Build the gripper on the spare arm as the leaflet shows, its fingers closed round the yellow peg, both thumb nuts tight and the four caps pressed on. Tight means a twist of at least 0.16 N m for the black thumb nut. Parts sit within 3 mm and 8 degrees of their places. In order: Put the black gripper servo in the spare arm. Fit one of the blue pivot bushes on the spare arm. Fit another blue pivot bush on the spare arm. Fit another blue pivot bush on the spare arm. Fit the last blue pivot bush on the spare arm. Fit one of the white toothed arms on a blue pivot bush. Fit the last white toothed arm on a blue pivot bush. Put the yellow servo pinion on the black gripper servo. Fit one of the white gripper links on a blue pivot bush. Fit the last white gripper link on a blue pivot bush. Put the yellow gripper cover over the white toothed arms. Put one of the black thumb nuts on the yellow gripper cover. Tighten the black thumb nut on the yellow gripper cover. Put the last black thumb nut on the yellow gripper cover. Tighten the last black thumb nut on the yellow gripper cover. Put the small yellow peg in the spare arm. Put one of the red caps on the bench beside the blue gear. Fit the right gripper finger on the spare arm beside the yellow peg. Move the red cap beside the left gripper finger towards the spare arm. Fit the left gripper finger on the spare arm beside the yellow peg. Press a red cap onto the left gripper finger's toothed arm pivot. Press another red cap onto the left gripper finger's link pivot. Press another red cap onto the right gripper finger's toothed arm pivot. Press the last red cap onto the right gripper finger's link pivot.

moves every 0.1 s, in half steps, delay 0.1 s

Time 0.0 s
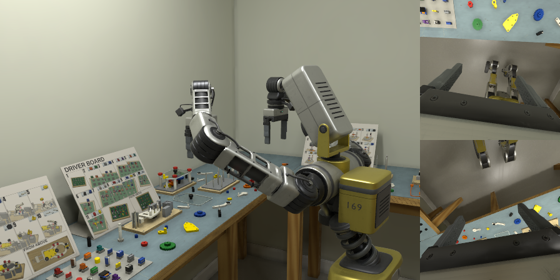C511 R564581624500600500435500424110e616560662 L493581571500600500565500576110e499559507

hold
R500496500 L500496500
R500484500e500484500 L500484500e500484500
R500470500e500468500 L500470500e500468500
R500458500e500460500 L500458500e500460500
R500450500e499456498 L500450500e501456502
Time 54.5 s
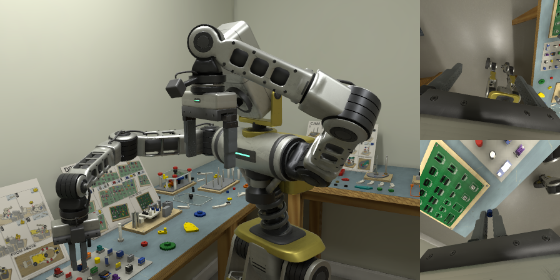C511 R408632487500600500594500535012e430567553 L489552432500600500446500584110e556530420

L499500502 B514499432
B513500437
B511500446
B509500457
B506500471
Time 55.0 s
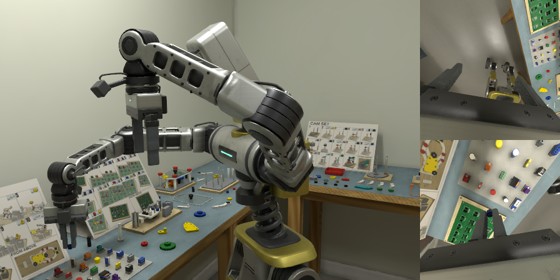C511 R396632512500600500599500516012e431567574 L464552442500600500464500593110e523530417

R501500498 L502500499 B503500486
R501500496 L505500497 B500499493
B499500489
R500500500 B500500479
R499500502 L498500501 B501500468
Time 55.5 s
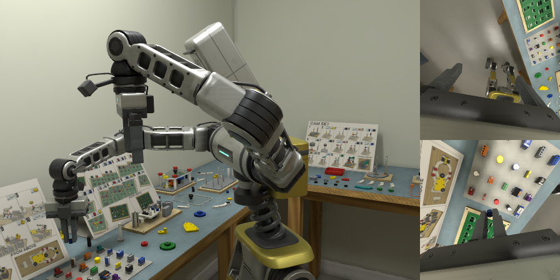C511 R395632520500600500600500510012e433567580 L459552446500600500469500595110e516530418

L496500501 B500500458
B500500450
R501498502 B500500442
R499500502 L499500502 B500500436
B500500431
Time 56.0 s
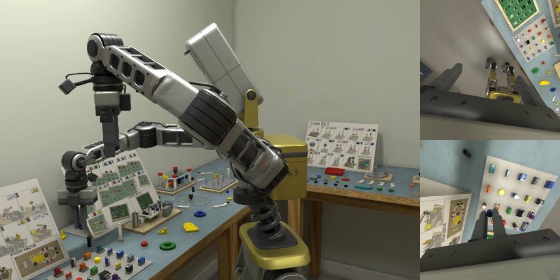C511 R395632553500600500599500487012e445567600 L440552466500600500492500600110e493530424

B500500427
B500500423
B500500422
B500500423
L500500500 B500500424
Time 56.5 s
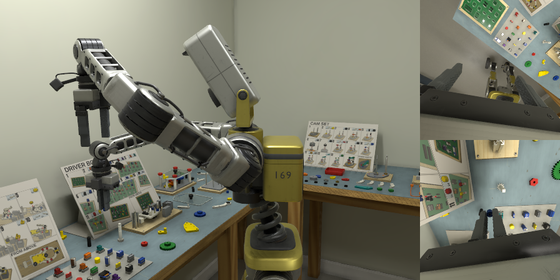C511 R407632594500600500591500458012e468567624 L425552497500600500522500598110e464530442

B500500427
B500500432
B500500437
B500500443
B500500451
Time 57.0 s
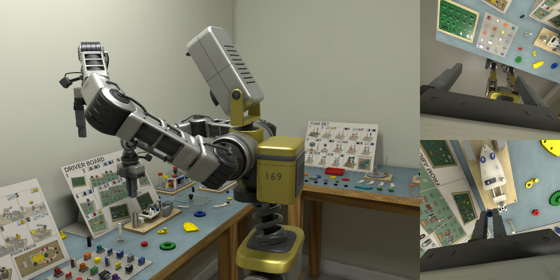C511 R425632621500600500579500439012e494567638 L420552524500600500543500590110e443530463

L501500498 B500500460
B500500470
B500500480
R499500498 L499500498 B500500490
hold
